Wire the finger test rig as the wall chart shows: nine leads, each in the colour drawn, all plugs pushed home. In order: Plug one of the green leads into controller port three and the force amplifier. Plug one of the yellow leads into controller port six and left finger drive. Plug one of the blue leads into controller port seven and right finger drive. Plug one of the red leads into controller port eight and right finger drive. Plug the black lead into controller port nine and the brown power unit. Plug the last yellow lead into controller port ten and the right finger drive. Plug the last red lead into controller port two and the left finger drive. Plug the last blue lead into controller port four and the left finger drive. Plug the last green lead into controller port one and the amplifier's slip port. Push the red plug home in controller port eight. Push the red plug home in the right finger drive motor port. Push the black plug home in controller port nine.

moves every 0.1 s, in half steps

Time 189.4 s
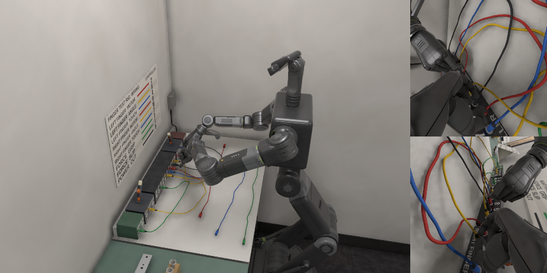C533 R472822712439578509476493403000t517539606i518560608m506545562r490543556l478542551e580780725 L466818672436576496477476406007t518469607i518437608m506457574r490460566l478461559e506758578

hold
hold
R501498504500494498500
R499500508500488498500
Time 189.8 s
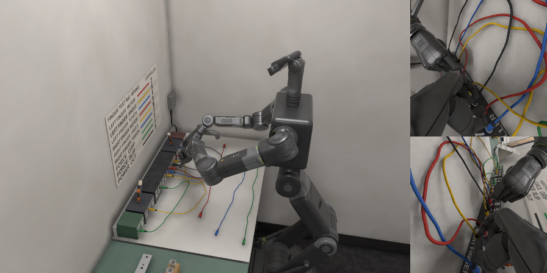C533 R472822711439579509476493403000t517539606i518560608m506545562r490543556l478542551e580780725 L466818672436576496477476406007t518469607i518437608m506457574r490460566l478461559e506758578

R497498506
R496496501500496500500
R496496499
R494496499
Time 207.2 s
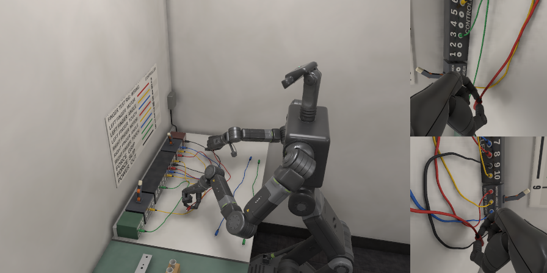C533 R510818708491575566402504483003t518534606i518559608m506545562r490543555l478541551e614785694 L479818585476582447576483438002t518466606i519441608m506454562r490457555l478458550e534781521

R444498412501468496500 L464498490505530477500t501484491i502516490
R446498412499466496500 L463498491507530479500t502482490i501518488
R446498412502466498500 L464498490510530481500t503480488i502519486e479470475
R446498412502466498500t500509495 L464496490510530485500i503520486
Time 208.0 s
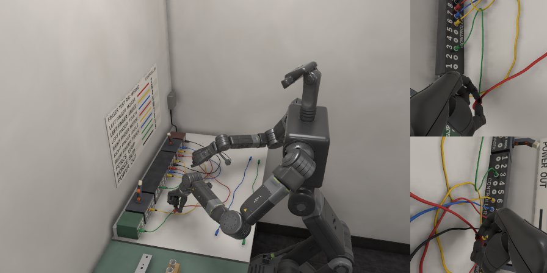C533 R487818674468575558419510442003t518535606i519559608m506545562r490543555l478541551e593787688 L464818582474591467540480411002t516465606i519441609m506454563r490457555l478458550e528772511

R446496412501466496500t501512494i501488493 L468496490515528510500
R447496414499466496500t502513493i500486491 L468498490516530514500
R447496416500468498500t502516491i503484490 L468498490516530518500
R447498416502468498500t503518489i504482488 L470500488515530522500
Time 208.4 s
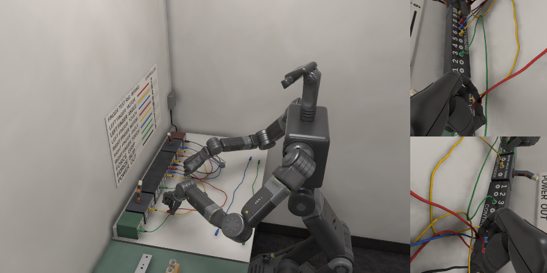C533 R475818656457575550435513425003t517534606i518559608m506545562r490543555l478541551e580784683 L457818581460590484522492403002t516465606i519441609m506454563r490457555l478458550e529771506

R447498416501468496500t503520487i504481486 L470500488513530523500
R447496416499466496500 L470502490513532521500
R447496416499466496500t503520488 L468500490510532519500
R445498414499466496500 L469500492508532519500
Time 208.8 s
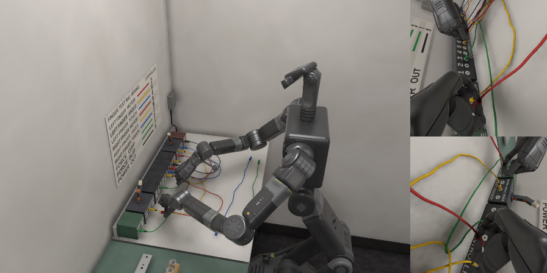C533 R464818639449576540454516413002t517535606i519559608m506545562r490543555l478541551e567780675 L450818579446584501501502400002t516465606i519441609m506454563r490457555l478458550e529769502

R443500419501468496500 L464500490506532517500t505482489i504518487
R444504428502470498500 L461504493505530511500t504484491i503517489
R450510444500476498500 L461508497503526508500t504488494i503513492m500500499
R461514467500486498500 L468514502502518504500t502491495i502510494
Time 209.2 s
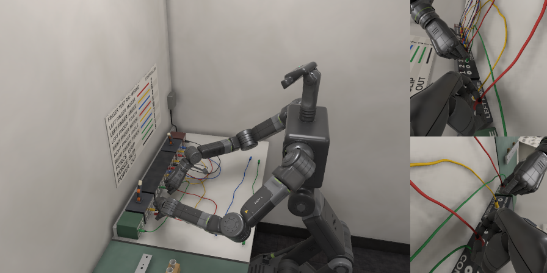C533 R452819623444577530473518405002t517535606i519559608m506545562r490543555l478541551e554773664 L442820578441579516481505402002t518465606i521442608m506454563r490457555l478458550e527768506

R476514487500492500500 L476514505500510502500
R490508499 L489510505
R498502502t503516490i503484489l500501500 L497504504
Rt502511494i502488493m500501499r499501499l500501499
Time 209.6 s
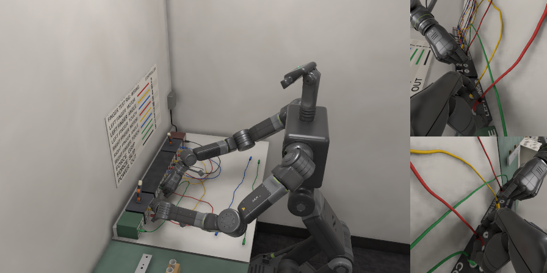C533 R449822622443577529477518404002t518535606i519559608m506545562r490543555l478542551e550771660 L438822579441579519477506403003t519466607i518442608m506454562r490457555l478458550e525769512

R502498500t501508496i501491495
hold
Rm500499501r500500501l500500501
hold
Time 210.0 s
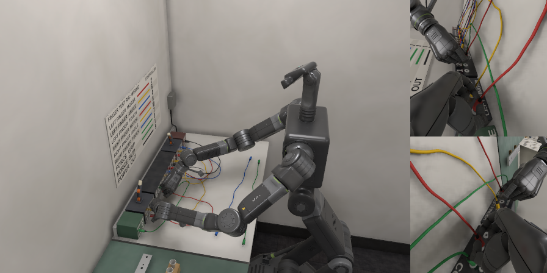C533 R449822621443577528477518404003t518534606i518558608m506546561r490544555l478542550e550771660 L438822579441579519477505403003t519466606i518442608m506454562r490457555l478458550e525769512

hold
R504498503 L504496501
R507498505 L504496503500502500500
L504496503
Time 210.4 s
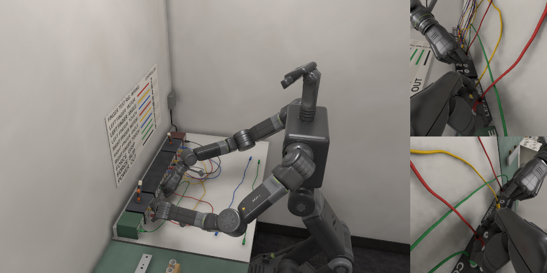C533 R449822622443577528476518404002t518534606i518558608m506545562r490544556l477542551e551771660 L438822579442579519476505403003t519466606i518442608m506454562r490457555l478458550e525769512

hold
hold
hold
R496500502497500492500 L498500500499504494500
R490504503496498486500 L494502503496508486500
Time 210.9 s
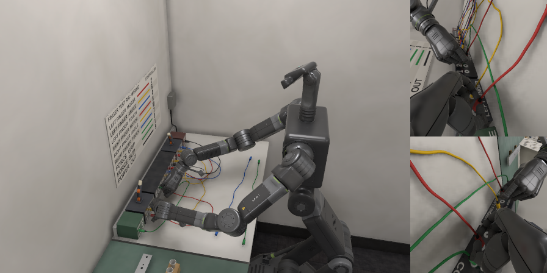C533 R449822622445578528477518404002t518534606i518558608m506545562r490544556l477542551e550770660 L438822579443580519475506403003t519466606i518442608m506454562r490457555l478458550e524768512

R488504502496498486500 L493502505496512484500
R492504501497498490500 L495500505496510486500
R496500502 L496498502
R497496504 L496496502
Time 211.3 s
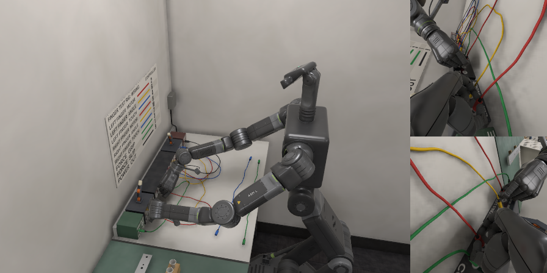C533 R447824622450583526479517404002t518534606i518558608m506545562r490544556l477542551e546766656 L437823580451585521470506405003t519466606i518442608m506454562r490457555l478458550e520765520

R496496502 L496496502
R496496502 L494496503
R496496502 L496498502
L496498502
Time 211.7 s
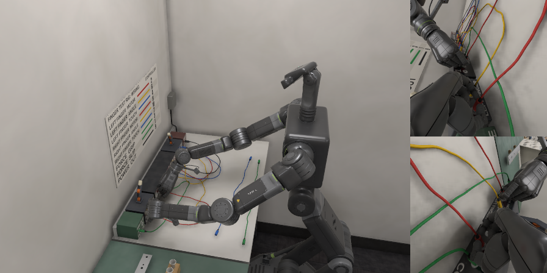C533 R446824622450583526479517404003t518534606i518558608m506545562r490544556l477542551e545765655 L436823580451585521470506405003t519466606i518442608m506454562r490457555l478458550e519764522

Rt501511494i502489493 Lt500488494i502510494m500500501
Rt501513493i503487492 Lt500486492i503512492
Rt501515492i503486491 Lt500484491i503514491
Rt501517490i503484489 Lt500482490i503516490
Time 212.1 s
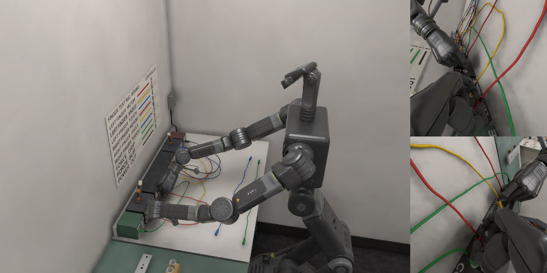C533 R446824622450583526479517404003t519534606i518558608m506545562r490544556l477542551e545765654 L435824580451585521470506405002t520466606i520442607m506454563r490457555l478458550e518764523

Rt501519488i504482487 Lt500480488i502517488
Rt501520488 Lt501479487i504518487
R500498502t501521487i503480486
R497498504500498502500 L498494502501500504500
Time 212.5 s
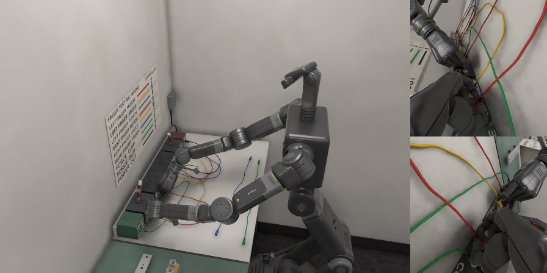C533 R446824622450583526479517404003t519534606i519558608m506545562r490544556l477542551e545765654 L435824580452585521470506405002t519466606i518442607m506454563r490457555l478458550e518764523

R495496505502498504500 L494494503501498506500
R491494507503496506500 L490494503501498508500
R489494507501496506500 L489492505501498510500
R489494507501498506500 L488492504503498510500
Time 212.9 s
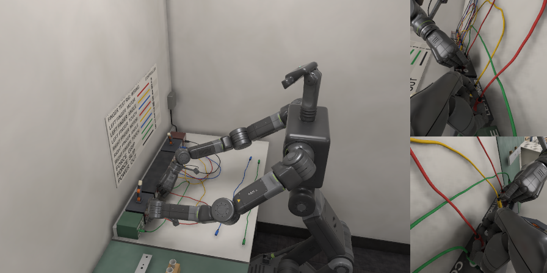C533 R445824623448581525481518403003t519534606i519558608m506545562r490544556l477542551e545764654 L435823581448583521470505405002t521465606i518442607m506454563r490457555l478458550e519765522

R489494507e494490503 L488494502
R491496507501500504500e493488505 L490494501501498504500
R491496509e494490503
Lt497480487i504518488
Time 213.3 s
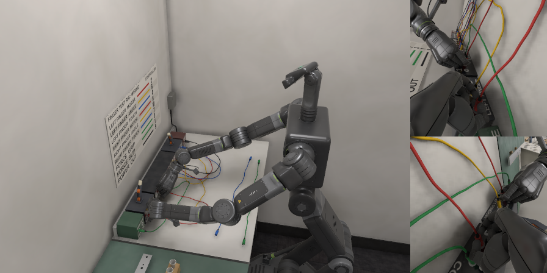C533 R444823623446580525482518403002t520534606i519558607m506545562r490544556l477542551e544763655 L434823581446581521470505405002t522465606i518442607m506454563r490457555l478458550e520765522

hold
hold
R495496509t500512494i502488494 L490494499
R497496508t500501500i500498500
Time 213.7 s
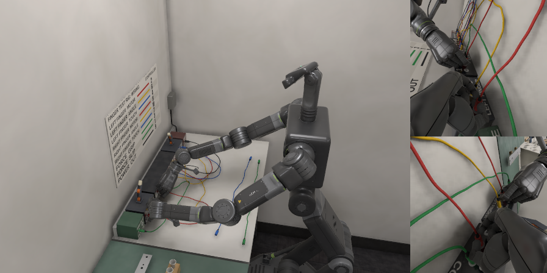C533 R444823623446580525482518403002t520535606i519558608m506545562r490544556l477542551e544763655 L434823581446581522470505405002t522465606i519442607m506454563r490457555l478458550e520765522

R501496506t500499500i500501500 L490494497
R502498504t500498500i499502500 L489494493
R508502501500502502500t499497500 L489494493
R514504496501504504500t500497500i500502499 L489494493500498502500
